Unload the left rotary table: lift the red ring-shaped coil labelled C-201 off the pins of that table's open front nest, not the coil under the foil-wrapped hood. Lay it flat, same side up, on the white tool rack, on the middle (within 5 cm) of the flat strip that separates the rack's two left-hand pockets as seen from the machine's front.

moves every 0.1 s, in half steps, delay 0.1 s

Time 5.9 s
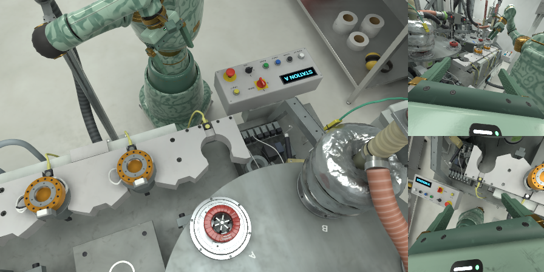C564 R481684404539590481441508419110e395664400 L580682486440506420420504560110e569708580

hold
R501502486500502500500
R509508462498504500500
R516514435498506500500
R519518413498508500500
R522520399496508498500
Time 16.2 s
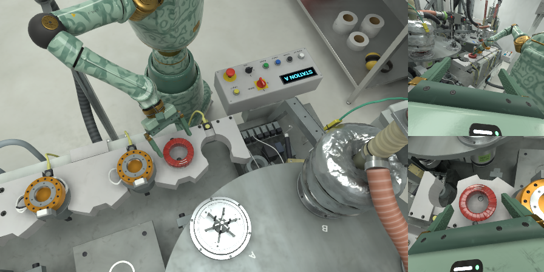C564 R479734357545575451426500433110e395656403 L580682486440506420420504560110e569708580

R492452508
R496470504
R500486502
R500496500
hold
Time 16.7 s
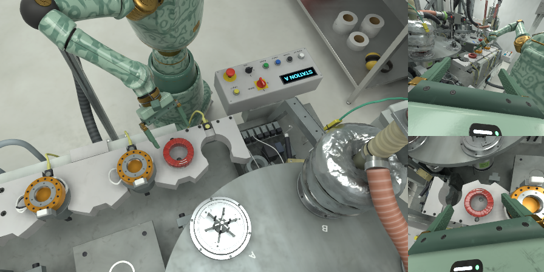C564 R478723359545575451426500432110e394647409 L580682486440506420420504560110e569708580

hold
hold
hold
hold
hold
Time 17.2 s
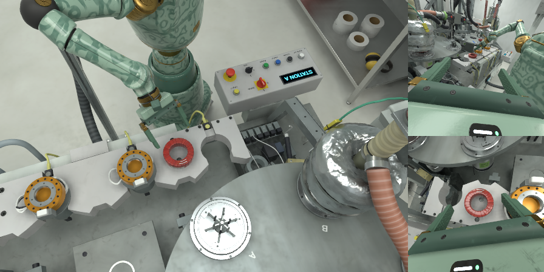C564 R478723359545575451426500432110e394647409 L580682486440506420420504560110e569708580

hold
hold
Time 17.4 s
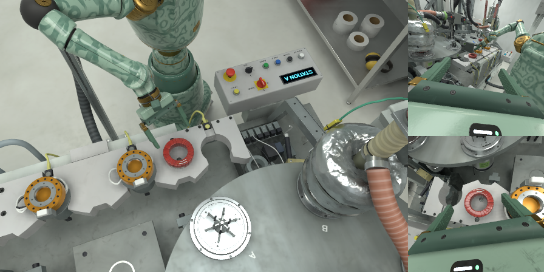C564 R478723359545575451426500432110e394647409 L580682486440506420420504560110e569708580

hold
hold
hold
hold
hold
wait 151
done
